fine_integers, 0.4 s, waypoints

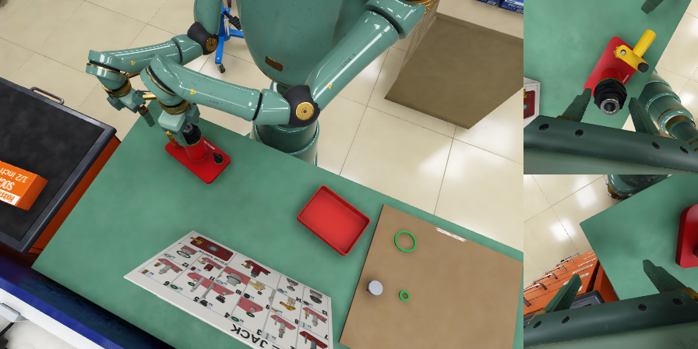R 460 -304 50, 0 0 -100, 0 100 0, 110. L 446 -68 161, 0 1 -100, -96 -29 0, 67. Base. Camera 660 321 853, -30 -21 -93, -58 81 1
46030,-30422,4983,-3,-31411,-9,11000,44623,-6786,16084,-25245,18654,100,6682,0,0,0

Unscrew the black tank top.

46053,-30451,5021,-3,-31418,-1,11000,44616,-6746,16115,-25011,18938,-28,5782,0,0,0
